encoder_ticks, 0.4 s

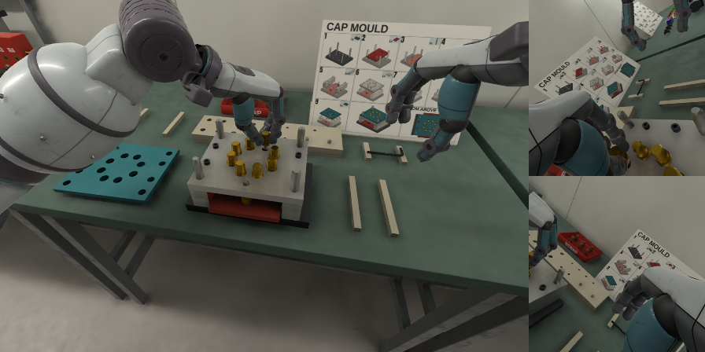R joints 135 71 -77 138 -110 79 -120, 605 -218 193, 12 2 -99, 98 15 12, 70, tips 22 13 153, 33 103 155, 9 103 154. L joints 97 42 -46 124 68 -77 15, 671 35 128, 14 -10 -99, -59 79 -16, 3, tips 23 -49 152, 36 -73 156, 7 -71 154. Torso joints 280. Base. Camera 259 5 412, 71 4 -70, 6 -100 0
3578,2855,1168,3621,792,2947,688,70,22,13,153,33,103,155,9,103,154,3149,2525,1526,3458,2816,1171,2224,3,23,-49,152,36,-73,156,7,-71,154,280,0,0,2048

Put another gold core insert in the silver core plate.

3578,2855,1168,3620,791,2947,688,70,22,13,153,33,104,155,9,104,154,3142,2526,1523,3459,2809,1176,2222,0,23,-60,149,32,-63,152,9,-65,151,280,0,0,2048
